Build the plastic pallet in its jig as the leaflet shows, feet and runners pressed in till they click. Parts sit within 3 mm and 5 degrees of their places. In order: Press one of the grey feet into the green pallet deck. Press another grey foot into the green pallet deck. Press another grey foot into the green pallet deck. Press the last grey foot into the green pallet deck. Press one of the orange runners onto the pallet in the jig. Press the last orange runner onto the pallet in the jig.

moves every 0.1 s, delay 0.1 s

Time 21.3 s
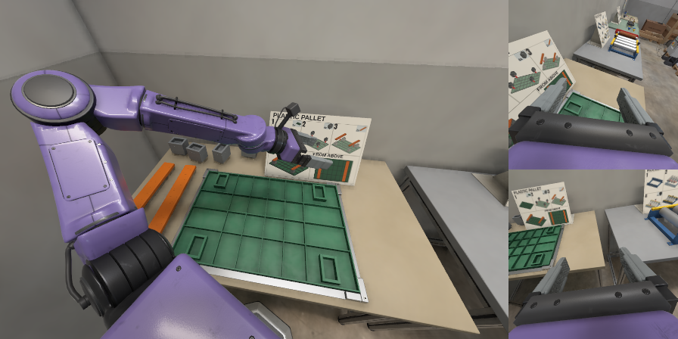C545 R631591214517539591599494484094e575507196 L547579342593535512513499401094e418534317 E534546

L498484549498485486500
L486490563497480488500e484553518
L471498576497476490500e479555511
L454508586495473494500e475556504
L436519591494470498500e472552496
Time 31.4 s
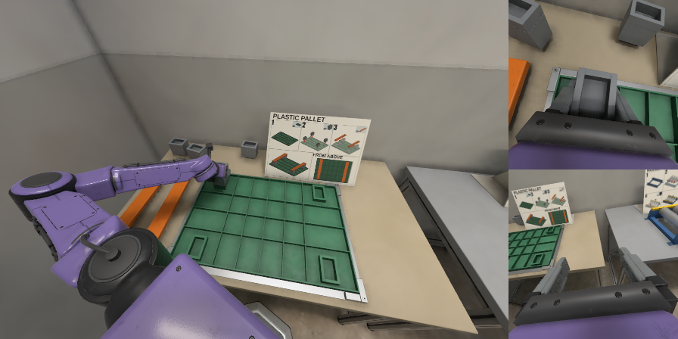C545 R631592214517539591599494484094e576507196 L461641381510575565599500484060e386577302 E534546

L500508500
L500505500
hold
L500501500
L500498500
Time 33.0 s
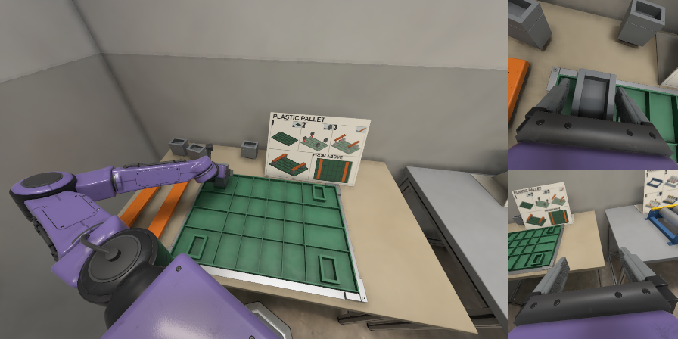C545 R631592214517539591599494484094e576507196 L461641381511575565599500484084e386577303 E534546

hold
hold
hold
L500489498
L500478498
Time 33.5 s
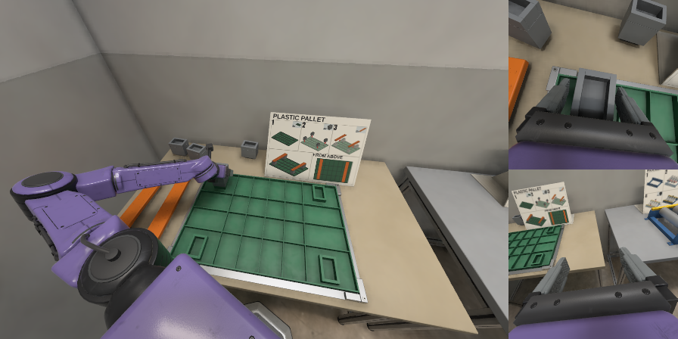C545 R631592214517539591599494484094e576507196 L461641381511575565599500484084e386577303 E534546

L504465502
L510460509501501500503
L520468525501503500500
L530480540502505500500
L537492551502506500500
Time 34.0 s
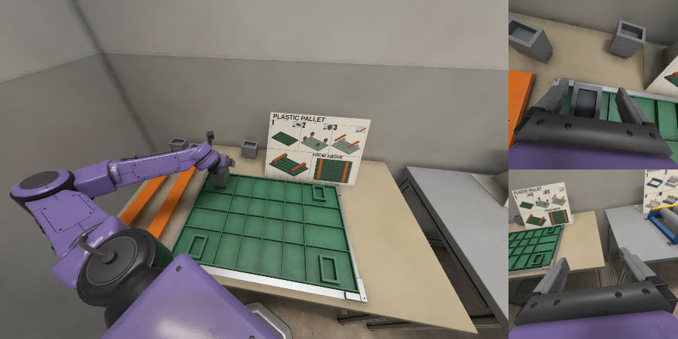C545 R631592214517539591599494484094e577507196 L466628387512575565598500481087e389577307 E534546

L540497555503506499504
L540499555503506499500e538500542
Re497501500 L539499553503505499500e540502538
L537499551503505499500e540503533
L535499547503505499503e539502529
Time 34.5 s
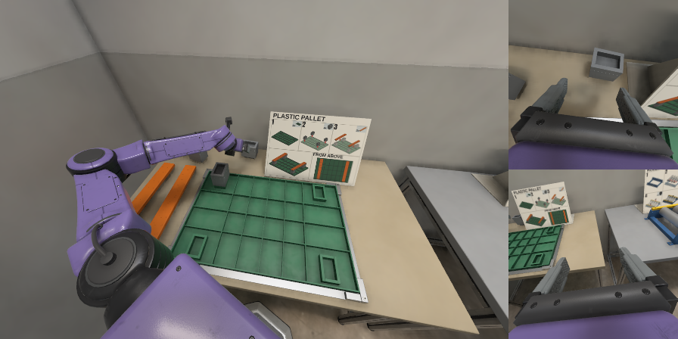C545 R631592214517539591599494484094e576507196 L481626407517573566597500474091e401576321 E534546

L528500539503504499500e533502522
L521500529502503500500
L513500518502502500500
L507500510
hold
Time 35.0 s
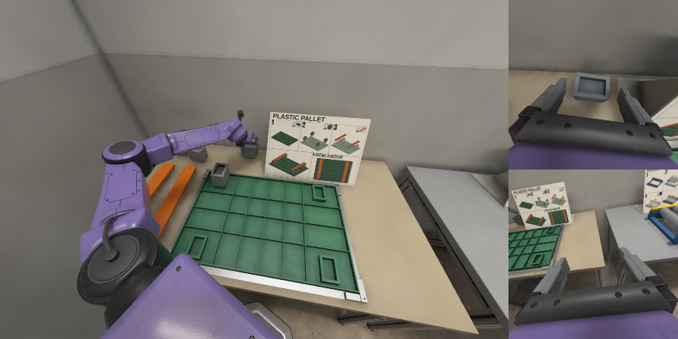C545 R631592214517539591599494484094e576507195 L491627420521571567595500470094e415577330 E534546

hold
hold
L501508504
L502516508500499500500
L503526513
L504531515500498500500
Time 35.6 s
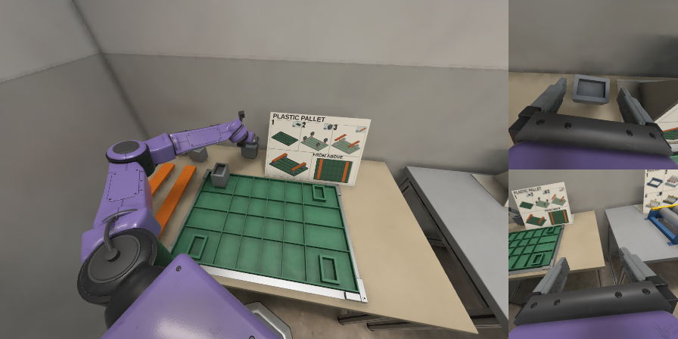C545 R631592214517539591599494484094e576507196 L492629422521571568595500469094e417578332 E534546

L504534516500498500500
L505533515500498500500
L503527513500498500500
L502520509
L501512505
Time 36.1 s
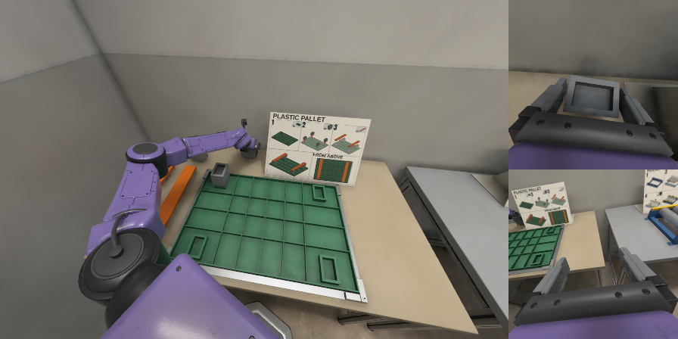C545 R631592214517539591599494484094e576507195 L494642429519571568596500472094e425582334 E534546

hold
hold
hold
L500500500500500500460
L500500500500500500460
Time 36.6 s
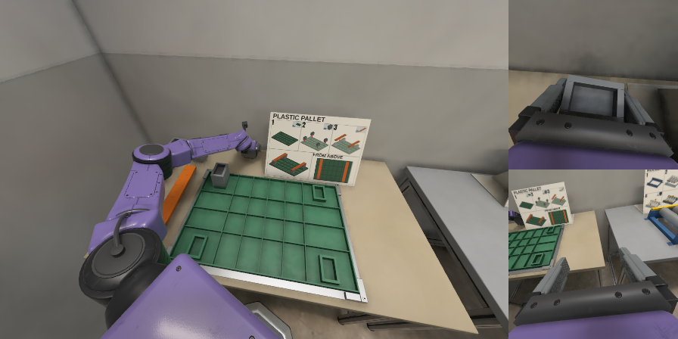C545 R631592214517539591599494484094e576507196 L494645430519571568596500473094e427583335 E534546

L500500500500500500460
L500500500500500500490
L500500500500500500490
L500500500500500500490
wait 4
L500488500
L500474500
L500455501
L500442500
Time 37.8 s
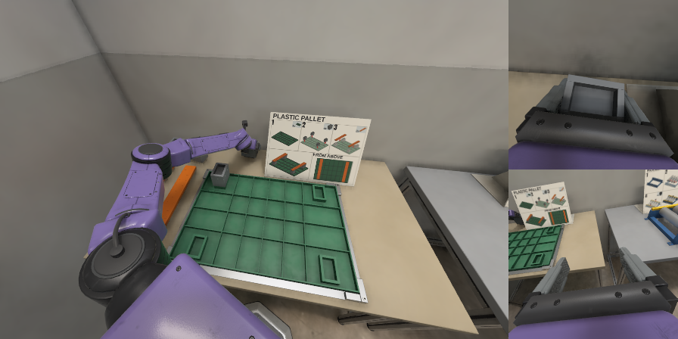C545 R631592214517539591599494484094e576507195 L494640430519571568596500473084e425581334 E534546

L500437500
L500439499
L500452500e497488499
L500465500
L500481500
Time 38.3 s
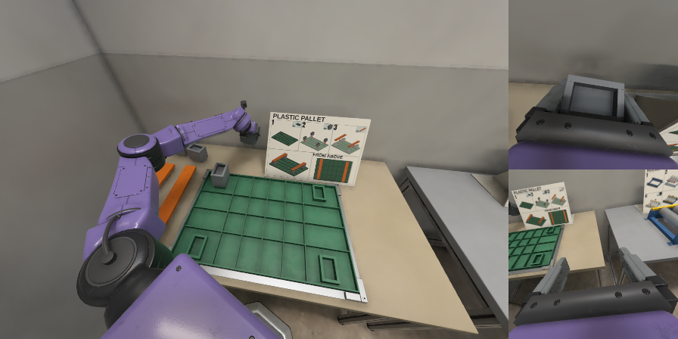C545 R631592214517539591599494484094e576507196 L494618430519571568596500473084e423574334 E534546

hold
L500497500
hold
hold
hold
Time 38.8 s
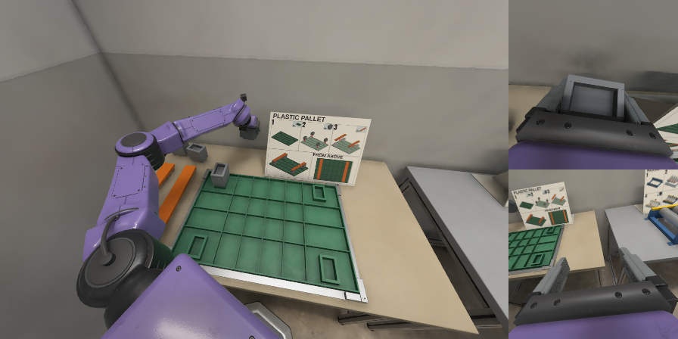C545 R631592214517539591599494484094e576507195 L494613430519571568596500473084e423573334 E534546

L502491495500501500500
L504482488500503500500
L509479471500507500500
L514484454500511500500
L519492439500515500500
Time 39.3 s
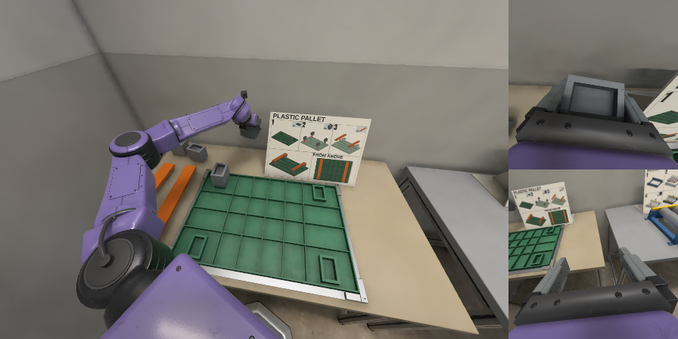C545 R631592214517539591599494484094e576507195 L496608422523571567594501467084e419571332 E534546

L521496432500517500500
L523499430500518500500
L524500429499519500500
L525501429499519500500
L525501429499519500500
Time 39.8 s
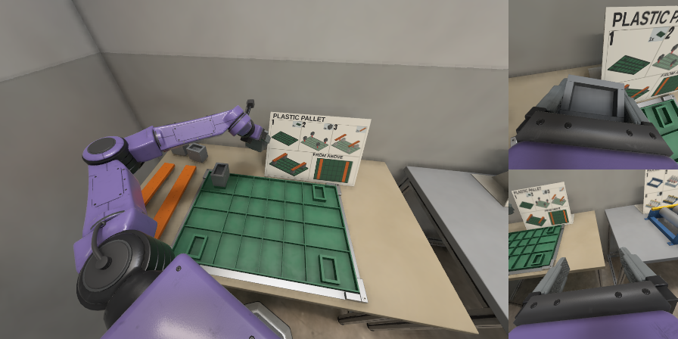C545 R631592214517539591599494484094e576507195 L504607397537570561585501447084e409572327 E534546

L526501429499519500500
L527500429499519500500
L529500430499519500500
L530500430500519500500
L531501431500520500500e504502504
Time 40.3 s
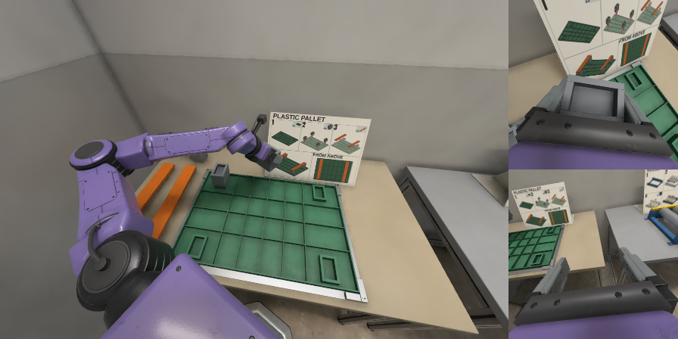C545 R631592214517539591599494484094e576507196 L516607365553570547566501425084e405572324 E534546

L531501431500520500500
L532500431499520500500
L534500431499520500500
L535500432499521500500
L536500433500521500500
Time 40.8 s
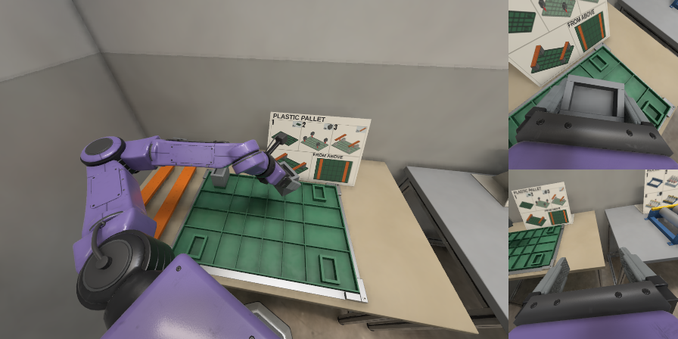C545 R631592214517539591599494484094e576507196 L530607337564571530542501409084e411571328 E534546

L536500433500521500500
L537500434500521499500
L538500434499521499500e546498519
L539500435499521499500
L540500436499521500500
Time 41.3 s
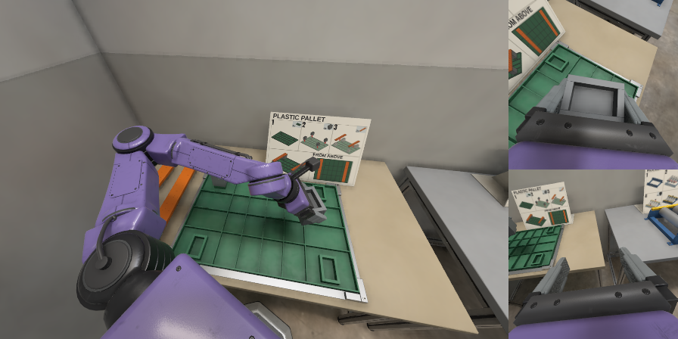C545 R631592214517539590599494484094e576507196 L545607310570571510514500401084e429569336 E534546

L540501437500521500500
L540507439500520500500
L537516443500519499500
L527532459500514499500
L516545476
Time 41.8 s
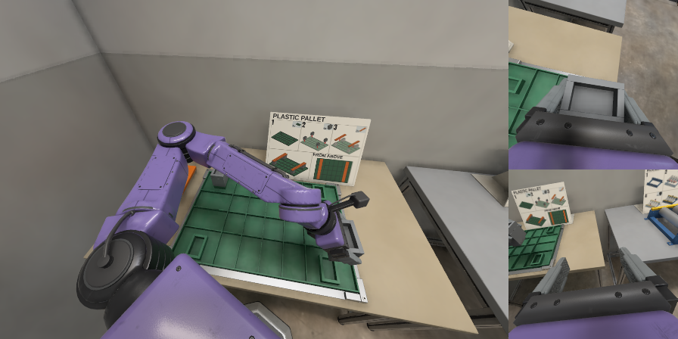C545 R631592214517539590599494484094e576507196 L559610287570571492488500401084e449568339 E534546

Re500500501 L506547491e512529500
L501540498
L499527501
L499516500
L500507500
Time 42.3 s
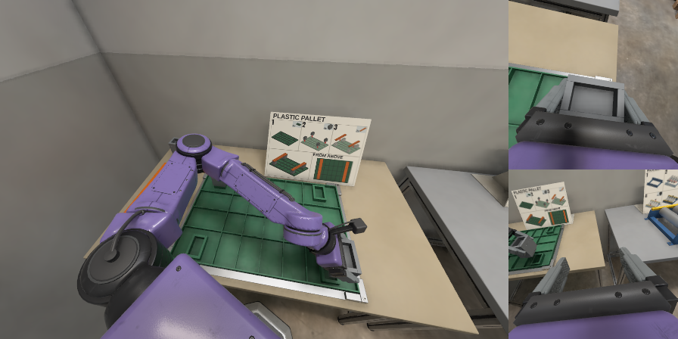C545 R631592214517539590599494484094e576507196 L562626283570570489483501401084e456578339 E534546

hold
hold
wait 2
L500505501
L499511501500501501500
L499518501
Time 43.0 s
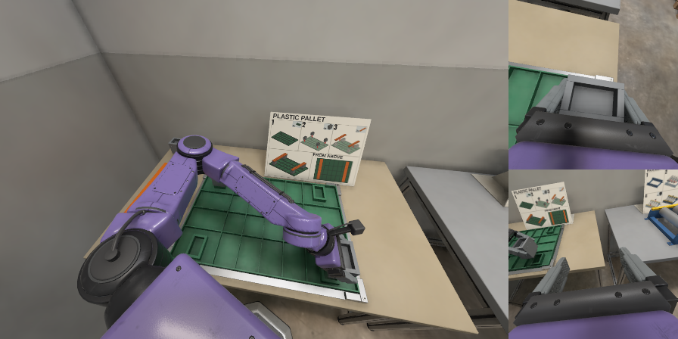C545 R631592214517539591599494484094e576507196 L562628283570570489484501401084e456579339 E534546

L499522500
L500522500
L500520500
L500516500
L499513500
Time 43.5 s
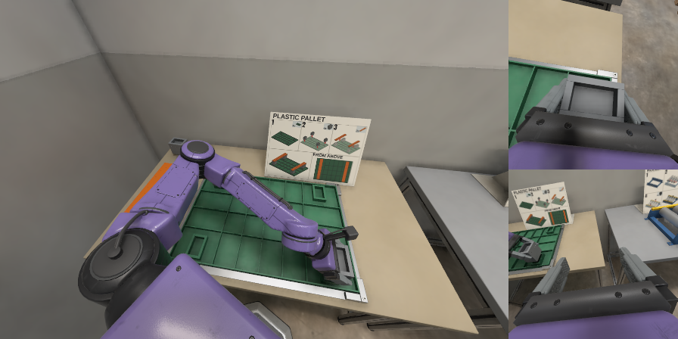C545 R631592214517539591599494484094e576507196 L562637283569571488483500402084e457583338 E534546

L499508500
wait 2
L500500500
hold
L500500500500500500500
L500502500
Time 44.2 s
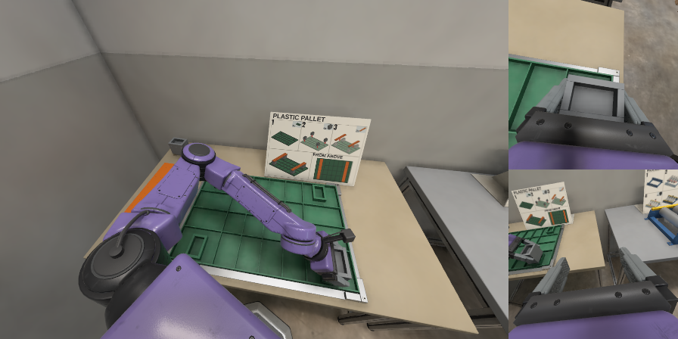C545 R631592214517539591599494484094e576507196 L562639283569571488483500401084e457585338 E534546

L500505500
L500508500
L500509500
L500507500
hold
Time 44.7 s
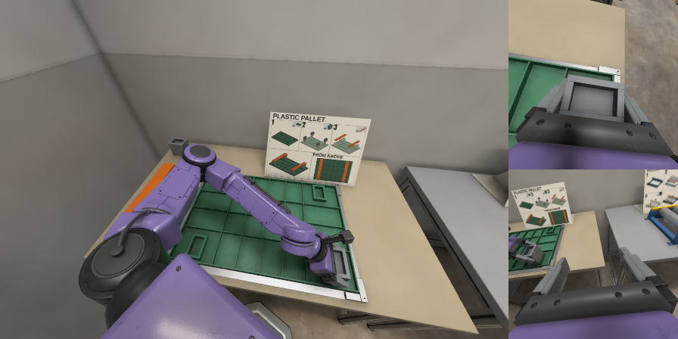C545 R631592214517539591599494484094e576507196 L562641283570571488483500401084e457586338 E534546

L500503501
L500499500
L500497500
hold
L500496501
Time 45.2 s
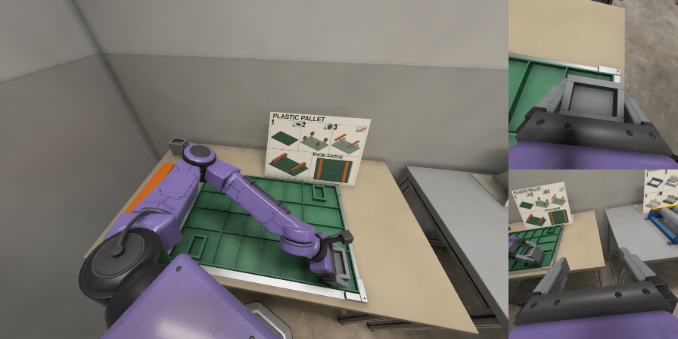C545 R631592214517539591599495484094e576507196 L562641283570571488483500401084e457586338 E534546

hold
hold
hold
hold
L499498499500500500514
hold
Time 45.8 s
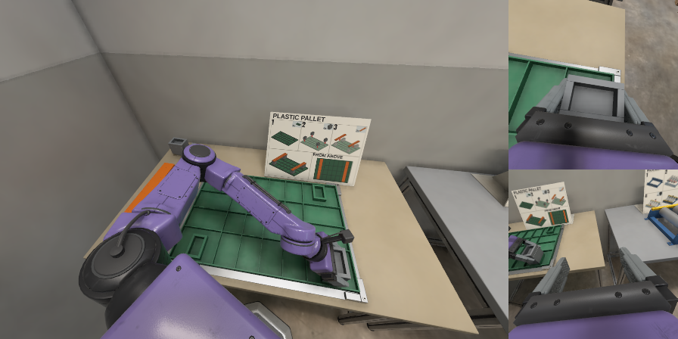C545 R631592214517539591599494484094e576507196 L562641283570571488483500401084e457586338 E534546

hold
L499501500
hold
hold
L498489500
L496476501
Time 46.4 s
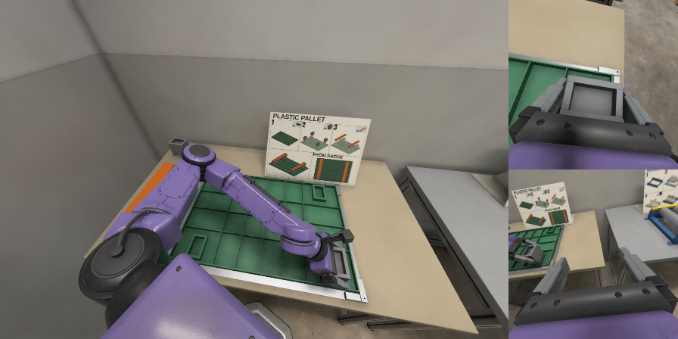C545 R631592214517539591599494484094e576507196 L562640283570571488483500401094e457586338 E534546

L492459505500498500500
L487451511500495500500
L480453523500488500500e471476502
L475464536500482500500
L472479548500478500500
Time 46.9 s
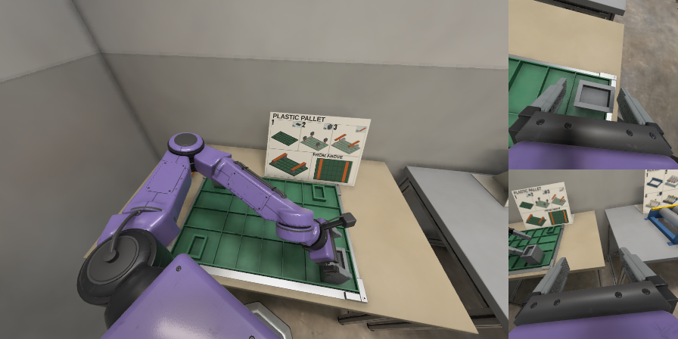C545 R631592214517539591599494484094e576507196 L557624288570571493491500400094e451577339 E534546

L472490556500476500500
L472497559500475500500
L472499560500475500500
L471501560500475501500
L470501560500475501500
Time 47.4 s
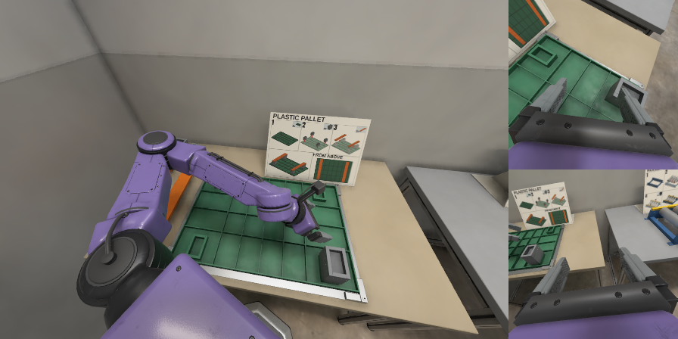C545 R631592214517539591599494484094e576507196 L546620310569570517524500403094e434574337 E534546

L470501559500475501500
L469500558500474500500
L468500557501474500500
L467501555501475500500e479502490
L466501553501475500500e480504491
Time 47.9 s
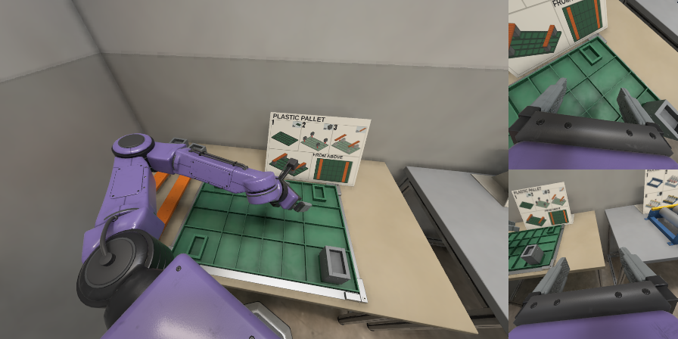C545 R631592214517539591599494484094e576507196 L533620334559571540557500418094e421574333 E534546

L465500552500475500500
L464500550500475501500
L464500548500475501500
L463500546500475501500
L462500545500475500500
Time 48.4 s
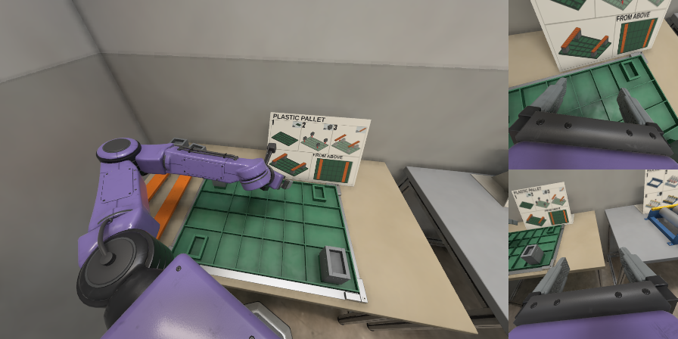C545 R631592214517539591599494484094e576507196 L517620357539571559584500445094e413574329 E534546

L461500543500475500500
L460500541501475500500
L460500539501475500500
L459500538501475501497
L458500536500475501500
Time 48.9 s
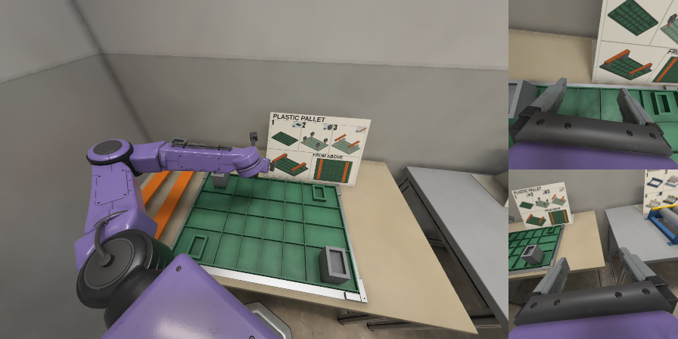C545 R631592214517539591599494484094e577507196 L503620373518571568597499474094e410574327 E534546

L458500534500475501500
L457500533500475500500
L457500532500476500500
L456500530500476500500e498503499
L456500529500476500500
